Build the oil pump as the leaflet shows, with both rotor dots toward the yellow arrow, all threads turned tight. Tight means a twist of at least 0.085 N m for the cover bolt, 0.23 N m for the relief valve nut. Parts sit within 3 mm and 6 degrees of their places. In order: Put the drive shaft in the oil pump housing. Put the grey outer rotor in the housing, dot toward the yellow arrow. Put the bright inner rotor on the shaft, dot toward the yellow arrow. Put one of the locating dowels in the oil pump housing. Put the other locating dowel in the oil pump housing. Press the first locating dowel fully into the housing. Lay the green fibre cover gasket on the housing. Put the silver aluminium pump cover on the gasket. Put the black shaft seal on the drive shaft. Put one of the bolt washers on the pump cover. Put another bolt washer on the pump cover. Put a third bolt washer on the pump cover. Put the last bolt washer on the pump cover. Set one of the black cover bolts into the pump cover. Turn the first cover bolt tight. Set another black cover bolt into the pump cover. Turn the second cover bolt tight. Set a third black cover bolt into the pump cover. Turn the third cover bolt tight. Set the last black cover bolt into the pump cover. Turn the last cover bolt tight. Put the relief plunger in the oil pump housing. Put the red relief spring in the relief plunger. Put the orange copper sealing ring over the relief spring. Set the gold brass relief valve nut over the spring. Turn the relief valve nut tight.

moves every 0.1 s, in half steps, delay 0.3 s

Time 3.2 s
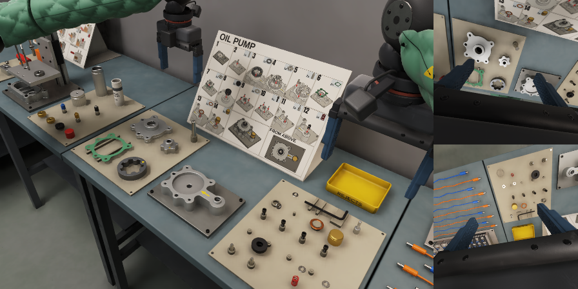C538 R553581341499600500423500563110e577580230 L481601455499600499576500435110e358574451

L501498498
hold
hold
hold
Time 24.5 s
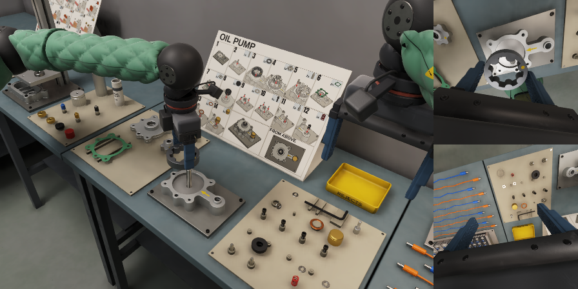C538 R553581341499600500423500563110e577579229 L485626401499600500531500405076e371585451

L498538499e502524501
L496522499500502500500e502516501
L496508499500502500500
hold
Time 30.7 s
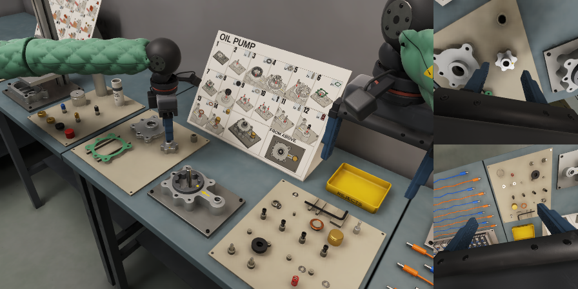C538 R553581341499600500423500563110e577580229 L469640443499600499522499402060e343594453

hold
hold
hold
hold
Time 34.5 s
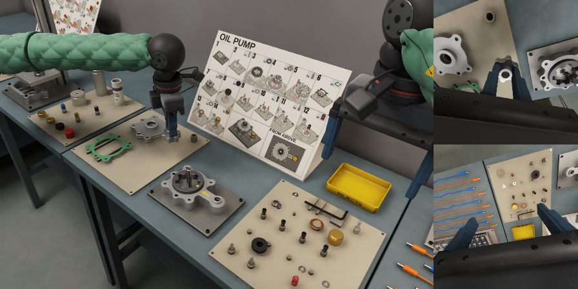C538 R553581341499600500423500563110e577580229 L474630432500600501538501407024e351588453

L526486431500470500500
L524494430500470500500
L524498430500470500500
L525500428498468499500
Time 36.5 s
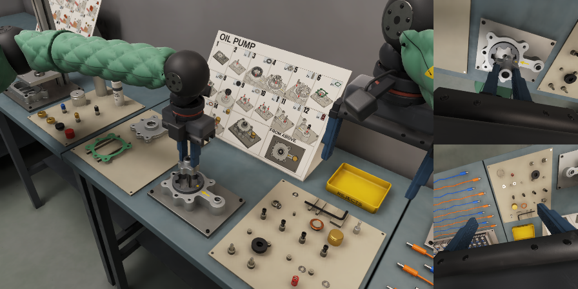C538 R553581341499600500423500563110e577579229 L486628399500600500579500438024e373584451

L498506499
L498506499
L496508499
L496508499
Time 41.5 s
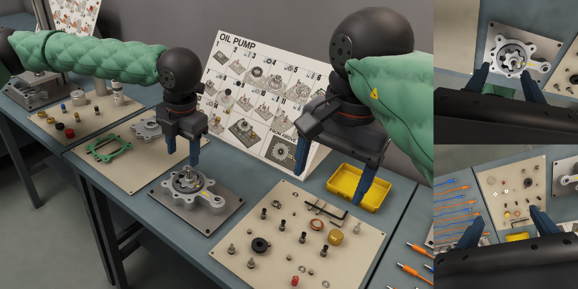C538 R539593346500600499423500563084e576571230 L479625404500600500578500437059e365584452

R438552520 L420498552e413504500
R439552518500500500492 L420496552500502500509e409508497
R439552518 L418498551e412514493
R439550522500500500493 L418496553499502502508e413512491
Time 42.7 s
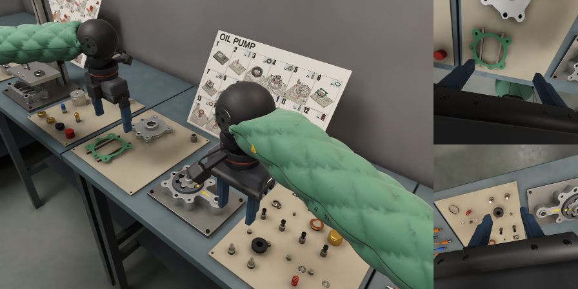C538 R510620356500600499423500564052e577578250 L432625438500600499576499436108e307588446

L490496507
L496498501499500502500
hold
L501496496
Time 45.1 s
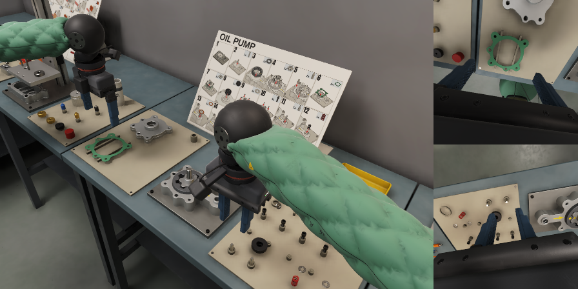C538 R510631356500600500418500557031e578585250 L425625442499600499576500435108e301589444

R501524498
R501508498502498501500
R501502498502498501503
R501498498500500500503
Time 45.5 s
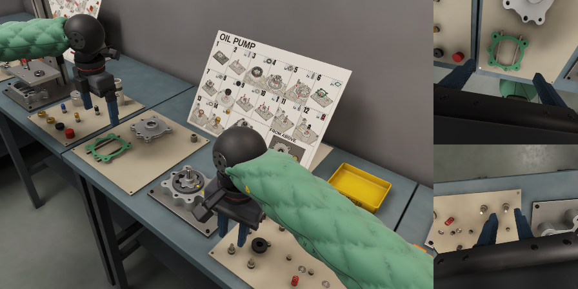C538 R509641357500600499414500551031e578588250 L425625442499600499576500435108e301589444

R501496498500500500503
R501496498500500500496
hold
hold
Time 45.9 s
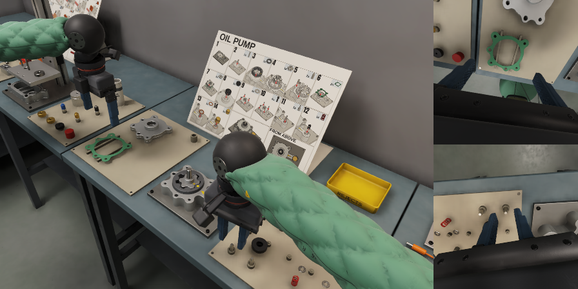C538 R509642357500600500414500550034e578589250 L425625442499600499576500435108e301589444

hold
R499500498
R499502498500500500495
R501508498
R501510498502502501495
R501514498
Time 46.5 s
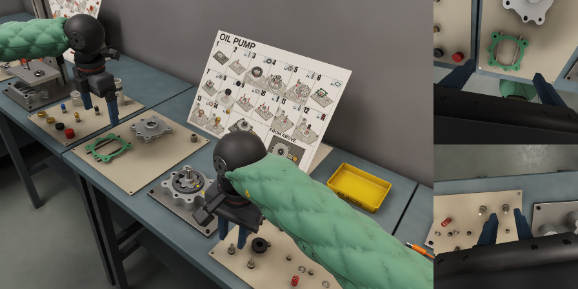C538 R509642357500600500414500550025e578589250 L425625442499600499576500435108e301589444

R501514496500500500497
R501516498
R501512498
R499508498
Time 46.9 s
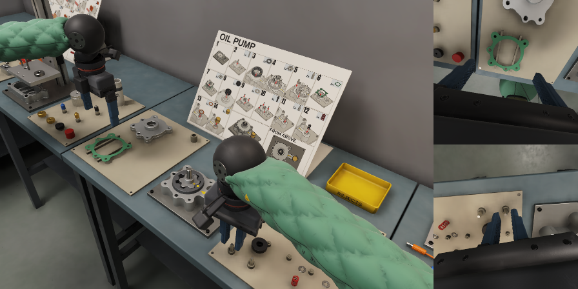C538 R509645357499600500414499551017e578591250 L425625442499600499576500435108e301589444

R499504496
hold
R501500498502500501503
R501498498502500501483
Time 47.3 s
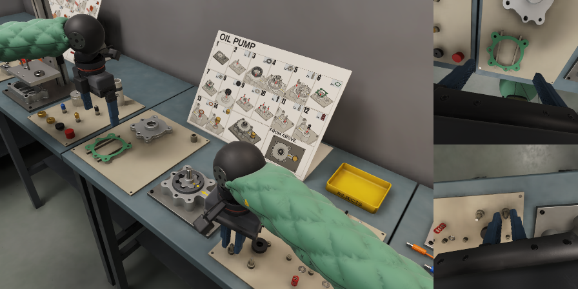C538 R509648357499600500414500551017e578592250 L425625442499600499576500435108e301589444

hold
hold
hold
hold
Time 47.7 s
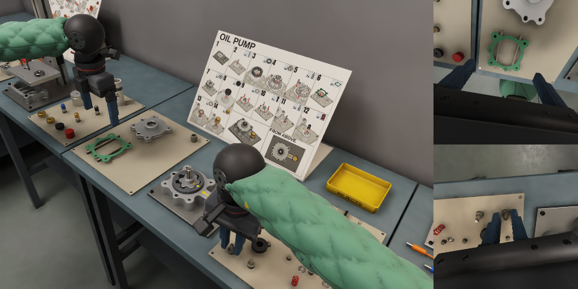C538 R509648357499600500414499551020e578592250 L425625442499600499576500435108e301589444

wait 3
R501490498
R501478498
R498460499
R493446504e497474516
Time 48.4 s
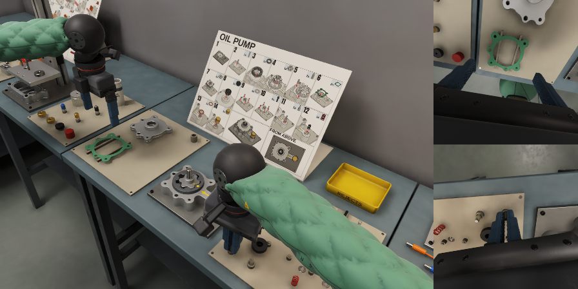C538 R509648357499600500414499551006e578592250 L425625442499600499576500435108e301589444

R478444519
R463452535
R451462546
R446472551
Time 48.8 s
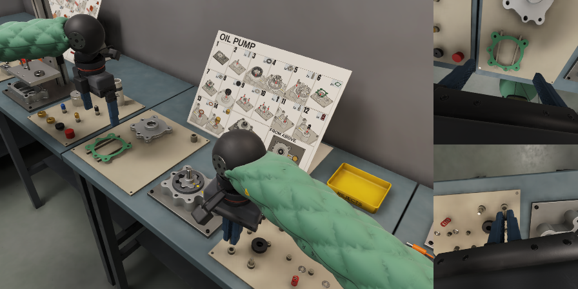C538 R508638358499600500414499551006e578587253 L425625442499600499576500435108e301589444

R445484553e481488588
R445492553
R443496554
R445496555
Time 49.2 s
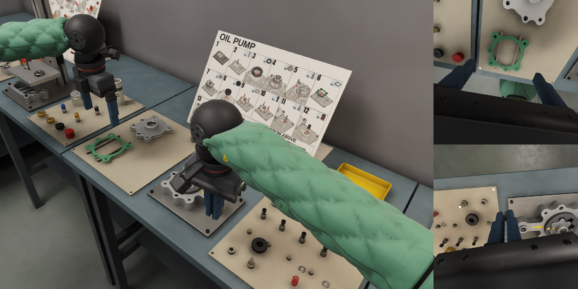C538 R497633369499600500414499551006e575583269 L425625442499600499576500435108e301589444

R445498555
R446498555
R457510542e475504564
R468520530
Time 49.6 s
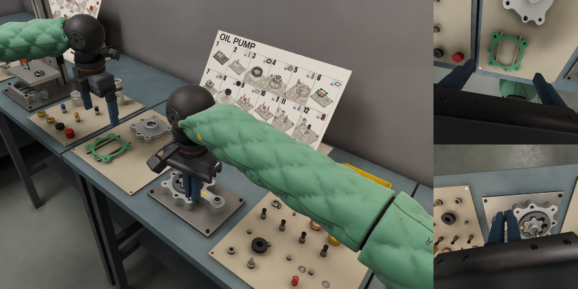C538 R485633381499600500414499551006e570582286 L425625442499600499576500435108e301590444

R485524515
R494520505
R499510498
hold
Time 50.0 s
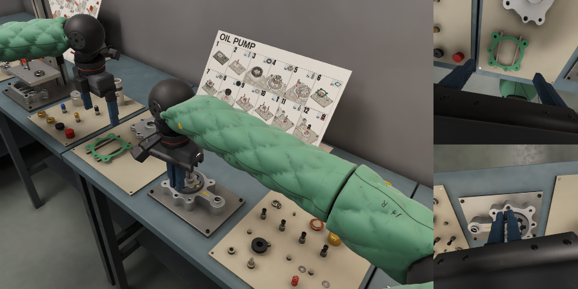C538 R479636388499600500414499551006e566583296 L425625442499600499576500435108e302589444

hold
hold
hold
R501498498
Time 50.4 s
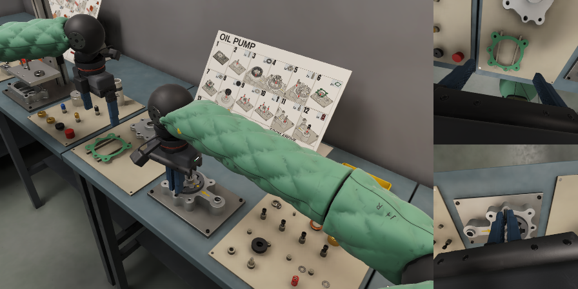C538 R478638388499600500414499551006e566584296 L425625442499600499576500435108e301589444

R501500498
R501502496499500498500
R499502496
R499502498
R499504498
R501504498
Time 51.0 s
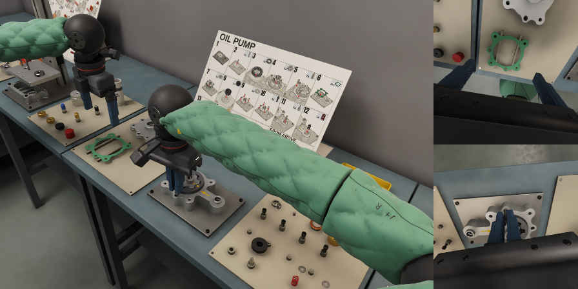C538 R478639388500600500414500551006e566584297 L425625442499600499576500435108e301589444

R501504498
R501504498
R501504498
R501506496
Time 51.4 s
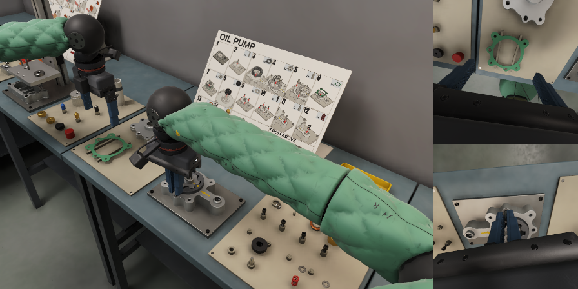C538 R478640388500600499414500551006e566585297 L425625442499600499576500435108e301589444

R501506496
R501506496
R501506496500500500500
R501508498
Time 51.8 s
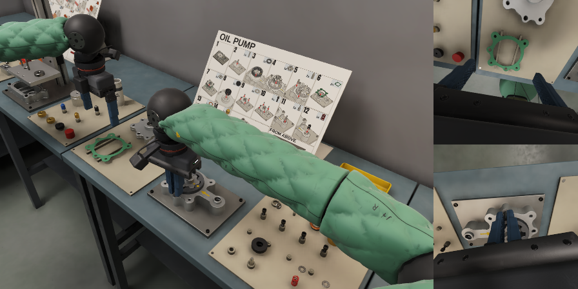C538 R478641388500600500414500551006e566586297 L425625442499600499576500435108e301589444

R501510496
R501498498
hold
hold
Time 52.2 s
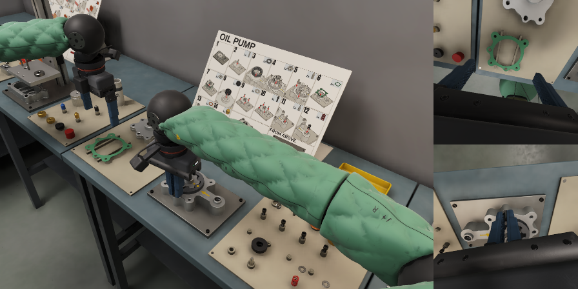C538 R478641388500600500414500551006e566586297 L425625442499600499576500435108e302589444

hold
hold
hold
hold
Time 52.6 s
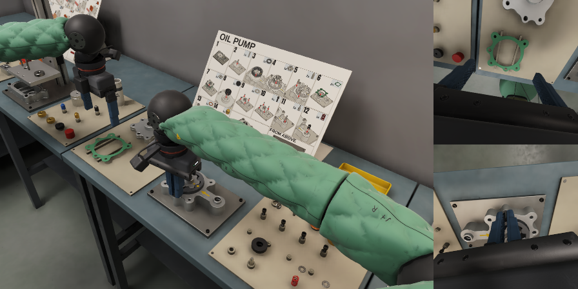C538 R478642388500600500414500551006e566586297 L425625442499600499576500435108e302589444

R501500496
R501506496
R501512496
R501516496
R501518496
R501516496
R501516496
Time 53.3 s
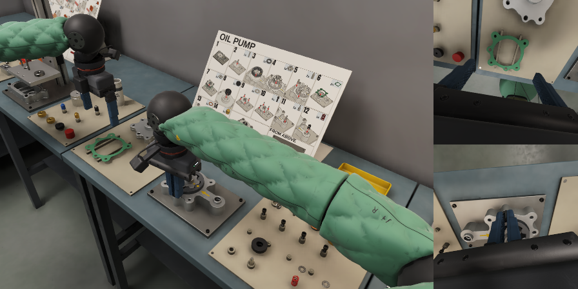C538 R478642388500600500414500551006e566587297 L425625442499600499576500435108e301589444

R501520496
hold
R501522496
hold
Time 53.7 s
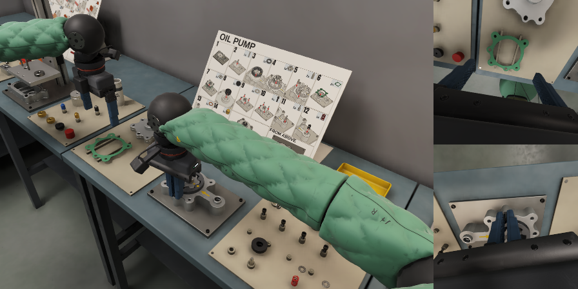C538 R478643388500600500414500551006e566587297 L425625442499600499576500435108e302589444

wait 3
R501516496
R501510496
R501504496
R501498496
R501492496
R501486496
R501484496
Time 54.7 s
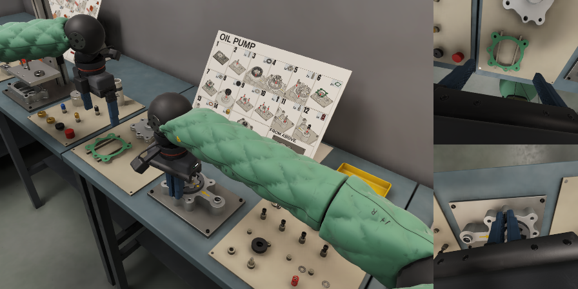C538 R478643388500600500414500551006e566587297 L425625442499600499576500435108e302589444

R501486496
R501492496
R501494498
R501496498
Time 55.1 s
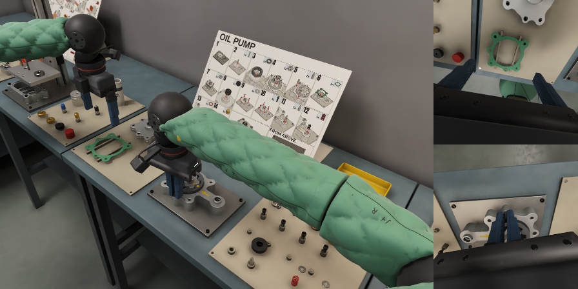C538 R478642388500600500414500551006e566587296 L425625442499600499576500435108e301589444

hold
hold
R501496496500500500514
R501496496500500500511
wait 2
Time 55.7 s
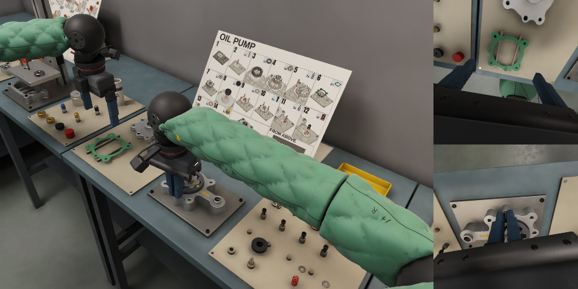C538 R478642388500600500414500551006e566587297 L425625442499600499576500435108e301589444

R501498498
hold
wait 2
R499488498500500500504
R501476496
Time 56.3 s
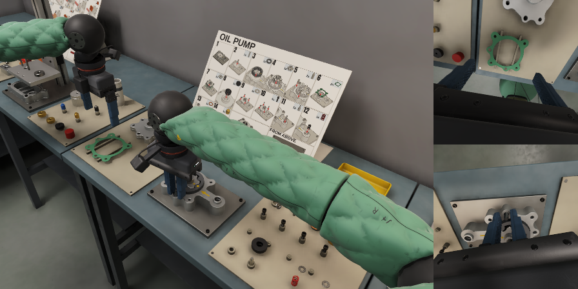C538 R478642388500600500414500551017e566586297 L425625442499600499576500435108e301589444

R504458493500502500500
R510448486502506501500
R528458469502516501500
R550482450500528500503
R563496439500536500500e529502423
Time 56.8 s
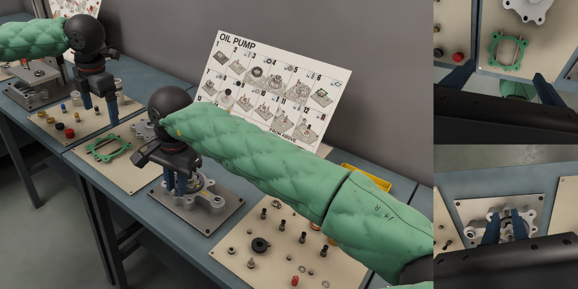C538 R479636388500600500414500551021e566583295 L425625442499600499576500435108e301589444

R564498437500538500500e528502419
R562498439500536500500e526504418
R562498437500536500503e523508415
R563500435500536500500e522508411
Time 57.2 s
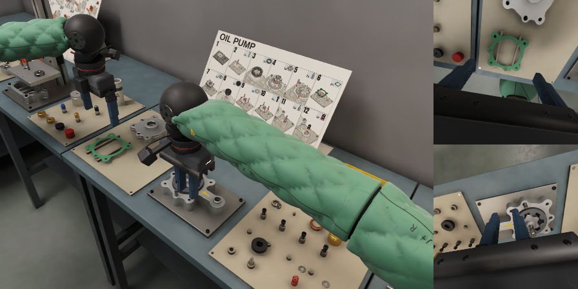C538 R489633378500600500426500567024e572582279 L425625442499600499576500435108e301589444

R563502435498536499500
R564498437498536499500
R562500437500536500500
R562498439500538500500
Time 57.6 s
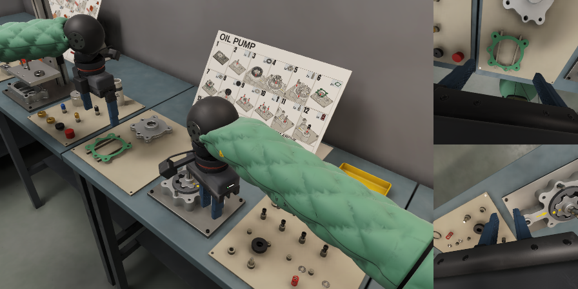C538 R502633366500600501446499584027e576583260 L425625442499600499576500435108e301588444

R557504441500536500505
R542524456500528500500e501512440
R524542476500516500497
R509540492500508500500
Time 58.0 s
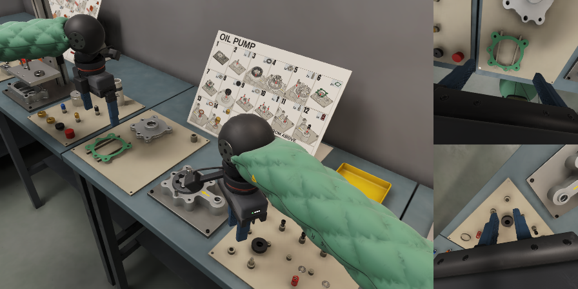C538 R515633354500600500470500595027e578585241 L425625442499600499576500435108e301589444

R503526497
R499512498500502500500
hold
hold
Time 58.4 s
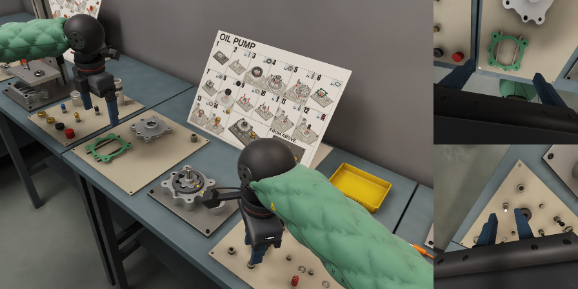C538 R520641349499600500481500598029e578588236 L425625442499600499576500435108e301590444

hold
R501498498
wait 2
R499500498500500500503
R499504498500500500493
R498510499
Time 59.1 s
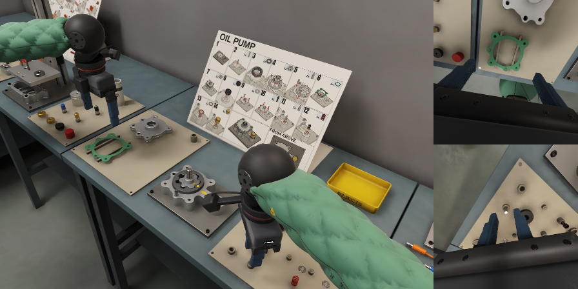C538 R520642349499600500481500598029e578588236 L425625442499600499576500435108e301590444

R498516499500500500485
R501518498
R501518498
R501514498
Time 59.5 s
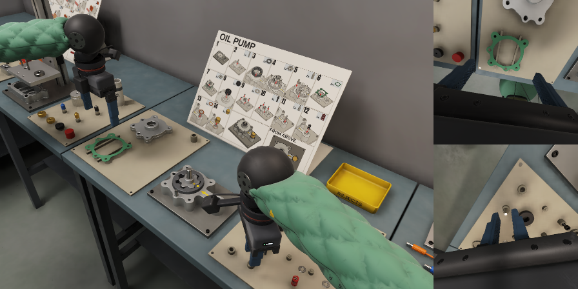C538 R519644349499600500481500598017e578589237 L425625442499600499576500435108e301590444

R501508498
hold
R499498498500500500503
R499498498500500500482
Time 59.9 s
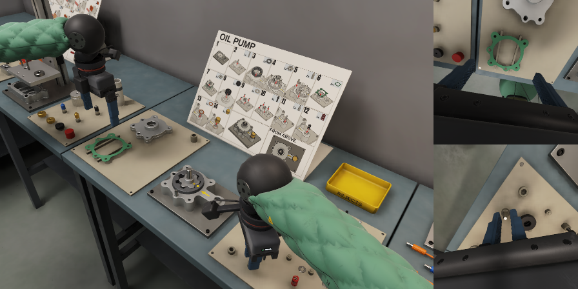C538 R520648349499600500481500598017e578591237 L425625442499600499576500435108e301590444

hold
hold
hold
hold
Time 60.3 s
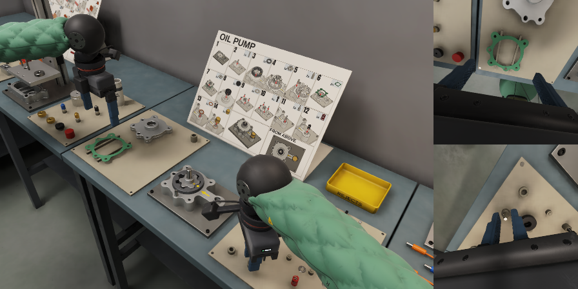C538 R519648349499600500481500598007e578591237 L425625442499600499576500435108e301590444

hold
R499488498
R498476499
R498454501
R494438507500502500500
R478432525500514500500e498468543
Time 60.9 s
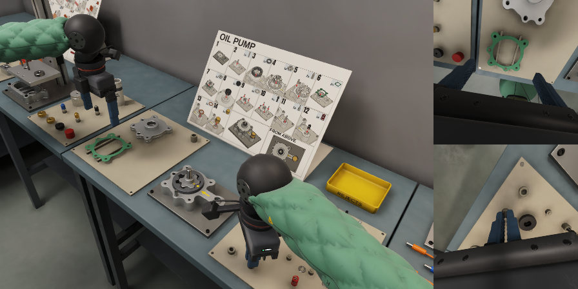C538 R519646349499600500481500598006e578590237 L425625442499600499576500435108e301590444

R460440545500526500500e495464574
R449448560500532500500e492468593
R446454564500532500500e491472595
R444456565502534501500e486474598
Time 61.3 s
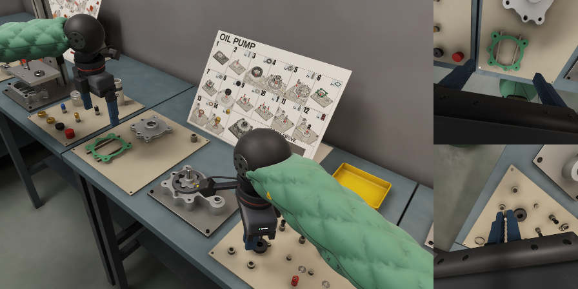C538 R515634355499600500491500600006e578584244 L425625442499600499576500435108e301590444

R444460563502532499500e483472595
R445474567502532501500e478480598
R446486572500530500500
R445496576500530500500
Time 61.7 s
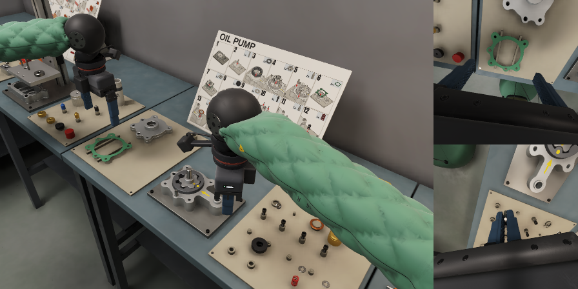C538 R504625368500600500514500599006e575577263 L425625442499600499576500435108e301590444

R445496574502530501500
R445496574502530501500
R446496572502530501500e461490591
R446498572502528501500
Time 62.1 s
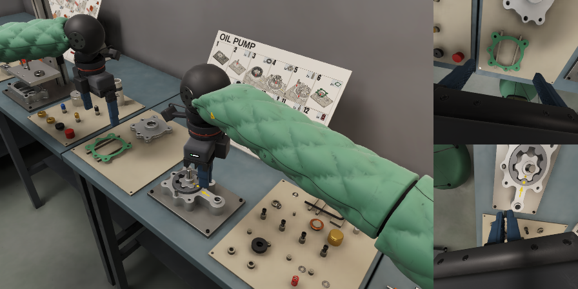C538 R493624384500600500536500593006e569574283 L425625442499600499576500435108e301590444

R446500572502528499500
R451512567502528499500
R461530555502524501500
R476548533
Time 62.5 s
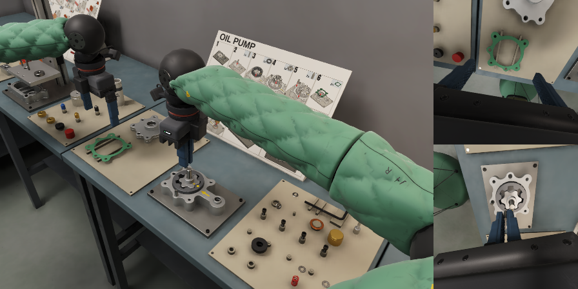C538 R482624400500600500554500584006e561571301 L425625442499600499576500435108e302590444

R491558510500504500500
R501546496
R501530496
R501512498
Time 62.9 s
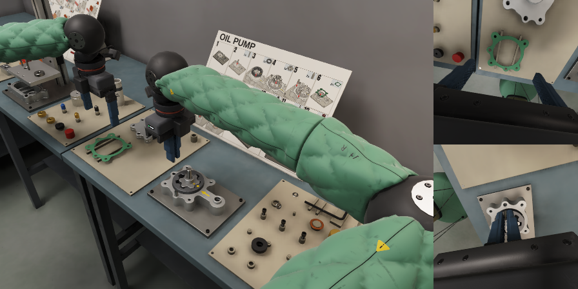C538 R477633408500600500563500577006e557575310 L425625442499600499576500435108e302590444

R499502498
hold
hold
hold
